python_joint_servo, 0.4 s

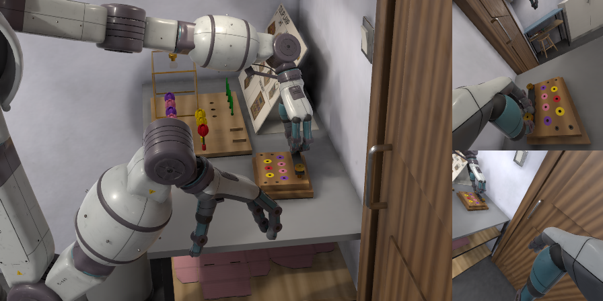R joints 16 1 38 141 21 -114 -24, 419 -406 257, 0 0 -100, 100 0 0, 119, tips 21 -13 152, 30 130 154, 6 130 155. L joints 77 14 -71 27 107 -72 -91, 852 122 80, 1 0 -100, 3 100 0, 13, tips 21 -40 152, 34 -74 154, 8 -75 154. Torso joints 553. Base. Camera -42 -1424 1068, 36 80 -49, 90 -42 -3
right.servo_j([0.286, 0.020, 0.666, 2.453, 0.372, -1.994, -0.427])
right.gripper.move(0.119)
right.move_thumb(0.021, -0.013, 0.152)
right.move_index(0.030, 0.130, 0.154)
right.move_middle(0.006, 0.130, 0.155)
left.servo_j([1.339, 0.244, -1.242, 0.476, 1.863, -1.254, -1.588])
left.gripper.move(0.013)
left.move_thumb(0.021, -0.040, 0.152)
left.move_index(0.034, -0.074, 0.154)
left.move_middle(0.008, -0.075, 0.154)
torso.move(0.553)
base.move(0.000, 0.000, 0.000)

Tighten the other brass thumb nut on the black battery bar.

right.servo_j([0.285, 0.020, 0.665, 2.454, 0.372, -1.994, -0.426])
left.servo_j([1.299, 0.362, -1.248, 0.720, 1.809, -1.082, -1.277])
left.gripper.move(0.016)
left.move_thumb(0.021, -0.039, 0.153)
left.move_index(0.034, -0.076, 0.154)
left.move_middle(0.008, -0.077, 0.154)
